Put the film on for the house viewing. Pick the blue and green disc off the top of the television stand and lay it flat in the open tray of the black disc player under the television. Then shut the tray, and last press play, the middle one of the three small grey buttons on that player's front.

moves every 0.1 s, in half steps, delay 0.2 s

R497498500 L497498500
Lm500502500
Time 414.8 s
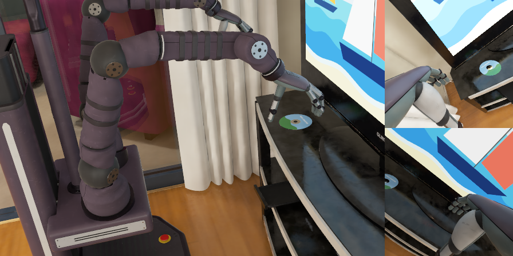C528 R551672569500600500598500519114t515476637i521609641m504609641r487610636l472611618e435609545 L518666706500600500402500480114t515524637i521391641m504391640r487390636l472389618e403609678

L499498498i498500500m500520499r500512501l500503502
Li496500500m500553482r501549491l498528508
Li495500500m502565459r502571464l501567494
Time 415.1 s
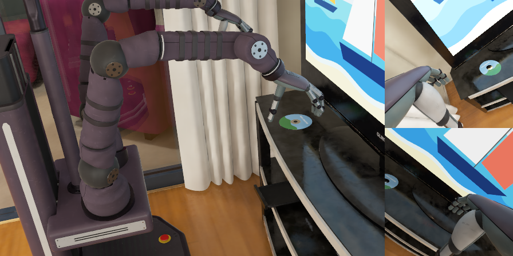C528 R551672569500600500598500519114t515476637i521609641m504609641r487610636l472611618e435609545 L518666706500600500402500480114t515524637i521391641m504391640r487390636l472389618e403609678

Li496500500m503548444r504559438l505575460
Lr502528451l507545439
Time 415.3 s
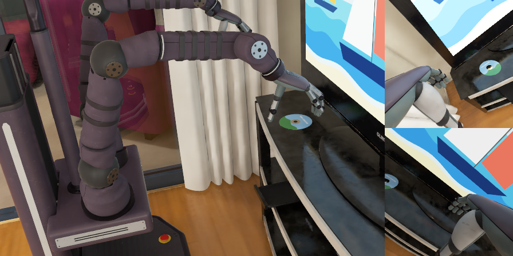C528 R551672569500600500598500519114t515476637i521609641m504609641r487610636l472611618e435609545 L518666706500600500402500480106t515525637i519391641m504417637r488409636l471397622e403609678

Lr502505473l504512456
Lm500501495r500500491l502497481
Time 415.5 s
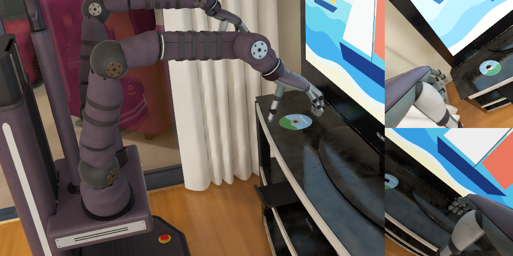C528 R551672569500600500598500519114t515476637i521609641m504609641r487610636l472611618e435609545 L518666706500600500402500480084t515525637i516391641m506460600r490463599l473458610e403609678

Lt500499500i500501500l501498494
L507510490500504500500t500489502i500512500
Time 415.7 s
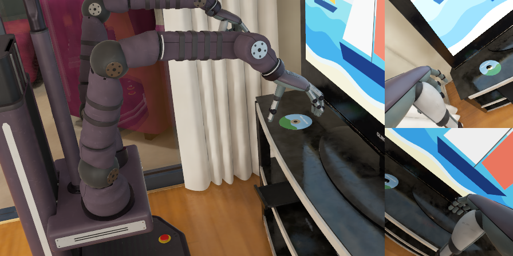C528 R551672569500600500598500519114t515476637i521609641m504609641r487610636l472611618e435609545 L518666706500600500402500480082t515525637i515391641m507464582r491468575l477470568e403609678

L523530477498508501500t500486502i500512500r500500499
L541554458497514500500t500485502i500512500
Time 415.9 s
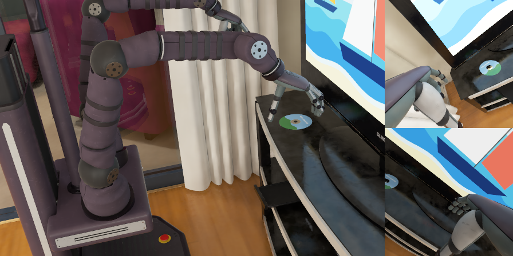C528 R551672569500600500598500519114t515476637i521609641m504609641r487610636l472611618e435609545 L518666706500600500402500480082t515525637i515391641m507465580r491468571l478468564e403609678

L553570447496518501500i500512500
L560580440496520501500i500512499
